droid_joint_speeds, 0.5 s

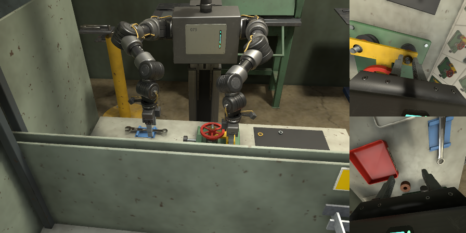R joints 109 18 -126 74 -65 26 59, 628 -240 149, 0 0 -100, -100 6 0, 72. L joints 99 -2 -123 48 -70 29 49, 660 112 108, 0 0 -100, 100 -6 0, 26. Torso joints 731. Camera 1691 -22 1019, -80 -8 -60, -7 100 -4

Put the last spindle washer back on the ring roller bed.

[0.00, 0.00, 0.00, 0.00, 0.00, 0.00, 0.00, 0.34, 0.02, 0.01, 0.01, 0.02, -0.01, 0.00, 0.01, 0.63, 0.000]
